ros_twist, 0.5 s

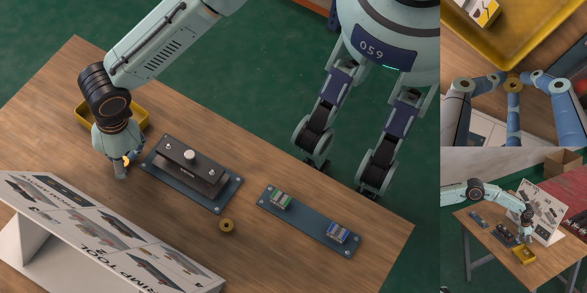R 566 -322 20, 0 0 -100, -14 99 0, 23, tips 0 -20 146, 16 9 147, -18 10 146. Base. Camera 996 180 1191, -42 -26 -87, -54 84 1

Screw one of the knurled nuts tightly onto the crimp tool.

twist: {linear: {x: 0.000, y: 0.000, z: 0.030}, angular: {x: 0.00, y: 0.00, z: 0.00}}
gripper: {position: 0.009}
thumb: {thumb_x: 0.000, thumb_y: 0.000, thumb_z: 0.000}
index: {index_x: 0.000, index_y: 0.000, index_z: 0.000}
middle: {middle_x: 0.000, middle_y: 0.000, middle_z: 0.000}
cmd_vel: {linear: {x: 0.000, y: 0.000}, angular: {z: 0.000}}
